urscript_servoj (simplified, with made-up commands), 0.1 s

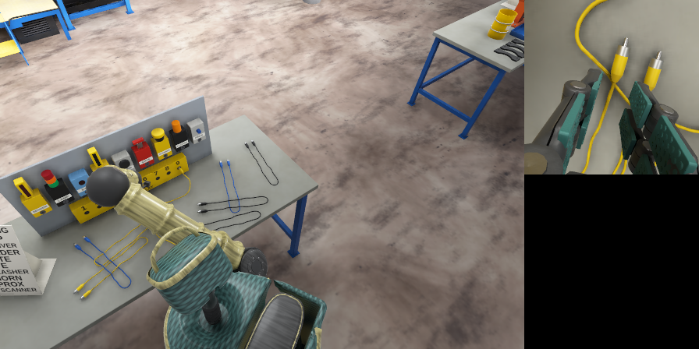R joints 136 -12 -27 111 44 -40 55, 681 -368 65, 0 0 -100, -97 25 0, 30. Torso joints 555. Base. Camera -204 239 1433, 27 -59 -76, -90 -43 1
servoj([2.3718, -0.2049, -0.4745, 1.9378, 0.7718, -0.6915, 0.9523])
rq_move(187)
set_torso([0.555])
set_base([0.000, 0.000, 0.0000])

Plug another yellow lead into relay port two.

servoj([2.3622, -0.1948, -0.4690, 1.9361, 0.7723, -0.6784, 0.9408])
rq_move(205)
set_base([0.000, 0.000, -0.0003])
